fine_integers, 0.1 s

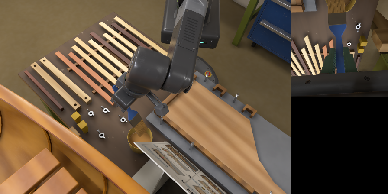R 661 -195 193, -16 -27 -95, 85 -52 0, 15. Base. Camera 1040 -97 846, -52 -6 -85, -14 99 2
66141,-19472,19310,25735,14433,-4192,1470,0,0,0

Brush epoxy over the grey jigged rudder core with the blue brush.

62035,-17326,19852,26048,14262,-3970,0,-19,-11,-1
